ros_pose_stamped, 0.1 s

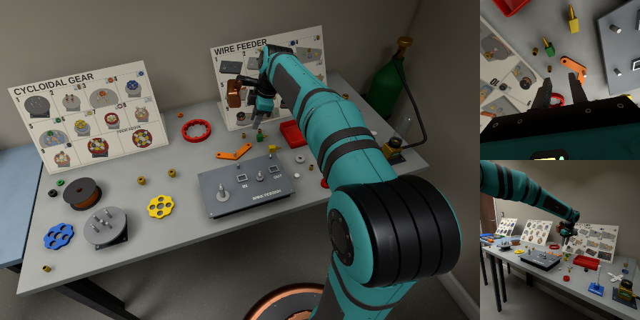R 688 23 110, 7 27 -96, -98 18 -2, 32. Camera 16 186 734, 64 -10 -76, -22 -97 -6
pose: {position: {x: 0.6879, y: 0.0225, z: 0.1101}, orientation: {x: -0.633, y: 0.761, z: 0.082, w: 0.115}}
gripper: {position: 0.0320}

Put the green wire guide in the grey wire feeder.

pose: {position: {x: 0.6990, y: -0.0028, z: 0.0692}, orientation: {x: -0.687, y: 0.707, z: 0.118, w: 0.119}}
